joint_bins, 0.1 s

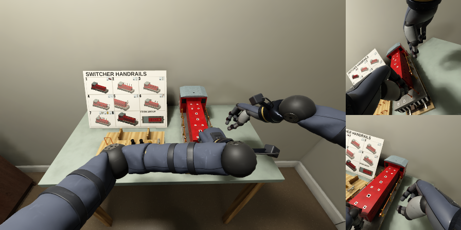R joints 71 71 -71 117 -111 50 -122, 535 -231 977, 4 42 -90, 100 0 5, 4, tips 15 32 125, 16 60 125, 6 43 74, -10 40 66, -21 39 59. L joints 64 -10 -79 101 11 -115 87, 452 -149 943, 24 0 -97, -97 -6 -24, 0, tips 15 -41 124, 17 -52 126, 7 -43 73, -10 -40 65, -21 -39 58. Torso joints 656. Base. Camera 135 -2 1376, 76 -2 -65, -2 -100 0

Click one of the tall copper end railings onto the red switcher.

128 128 128 128 128 128 128 12 128 128 128 128 128 128 128 128 128 128 128 128 128 128 128 131 129 125 127 133 130 133 0 128 128 128 128 128 128 128 128 127 128 128 127 128 128 128 128 128 128 128
